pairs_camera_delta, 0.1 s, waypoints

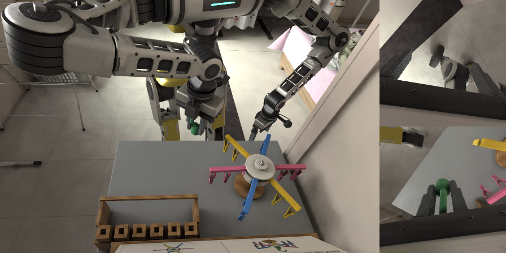R 17 3 630, -7 66 75, 84 44 -31, 26. L 319 38 1023, -7 66 74, -76 45 -48, 110. Base. Camera 1405, 7 -66 -74

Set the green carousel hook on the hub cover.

R: position x=+20 y=-6 z=-23 rotation rx=+1.4 ry=-12.0 rz=-13.5 grip=-26 | L: rotation rx=+0.1 ry=+0.0 rz=+0.0 | base forward=+0 left=+0 turn_left=+0.0
